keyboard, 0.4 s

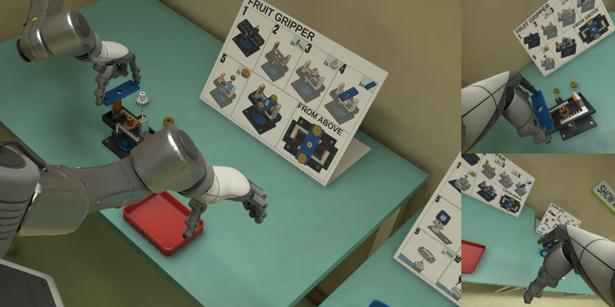R 56 876 723, -1 100 0, 89 0 46, 104, tips 9 -10 133, 25 112 135, 7 113 135, -11 113 131. L -170 978 1165, 2 100 1, -65 2 -76, 63, tips 10 2 134, 16 -106 136, 7 -48 68, -11 -46 61. Base. Camera 1132, 6 70 71, 100 -9 0

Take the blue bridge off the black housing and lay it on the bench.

L> a45 f47 w42 x15
